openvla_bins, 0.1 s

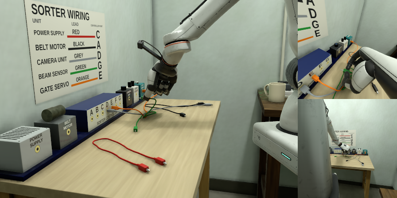R -14 5 1132, -41 88 24, 12 -21 97, 0, tips 24 51 154, 27 79 157, 9 64 89, -14 61 79, -31 60 72. Base. Camera 303, -3 -98 -20

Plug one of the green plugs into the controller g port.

120 133 133 130 136 130 0 128 128 128 128 128 128 128 128 128 128 128 128 128 128 128 128 128 128
